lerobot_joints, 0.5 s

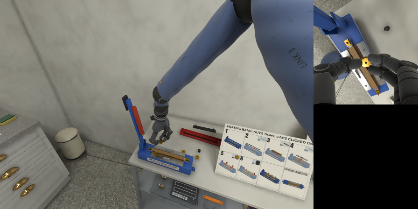R joints 125 -6 -146 103 -27 22 -124, 713 82 131, 0 -1 -100, 75 -66 1, 11, tips 0 -19 159, 15 13 160, -15 16 160. Torso joints 728. Camera 145 14 765, 83 14 -54, 16 -99 0
{"j1.pos": 124.6, "j2.pos": -6.3, "j3.pos": -146.1, "j4.pos": 103.4, "j5.pos": -26.7, "j6.pos": 22.3, "j7.pos": -124.0, "grip.pos": 7, "thumb_x.pos": 0.0, "thumb_y.pos": -19.0, "thumb_z.pos": 159.2, "index_x.pos": 15.2, "index_y.pos": 13.2, "index_z.pos": 160.0, "middle_x.pos": -15.2, "middle_y.pos": 16.4, "middle_z.pos": 160.5, "t1.pos": 728.0}

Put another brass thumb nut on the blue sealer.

{"j1.pos": 121.7, "j2.pos": -5.0, "j3.pos": -143.6, "j4.pos": 102.3, "j5.pos": -30.3, "j6.pos": 20.5, "j7.pos": -140.6, "grip.pos": 0, "thumb_x.pos": 0.0, "thumb_y.pos": -13.0, "thumb_z.pos": 156.2, "index_x.pos": 15.2, "index_y.pos": 10.2, "index_z.pos": 159.1, "middle_x.pos": -15.2, "middle_y.pos": 8.4, "middle_z.pos": 156.5, "t1.pos": 727.8}
